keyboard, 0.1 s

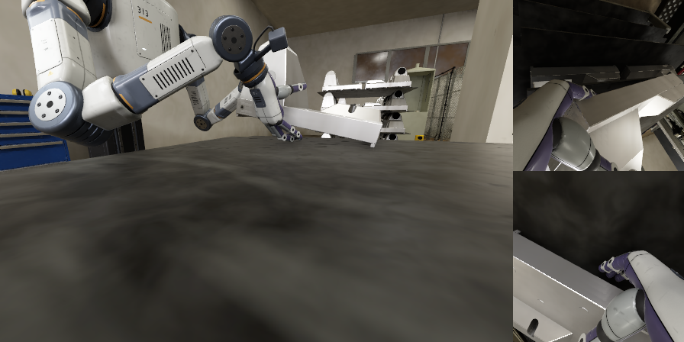R 103 -14 534, 77 11 62, -9 99 -7, 96, tips 15 -12 123, 21 106 124, 4 106 126, -13 107 121, -28 105 102. L 83 -58 811, 49 -17 -85, -8 -99 15, 96, tips 15 12 123, 21 -107 124, 4 -106 126, -12 -107 122, -28 -103 103. Base. Camera 767, 0 24 97, 100 0 0

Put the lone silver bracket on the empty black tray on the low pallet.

R> d4 w5 i1 q1 l1 L> x7 little 1 -1 0
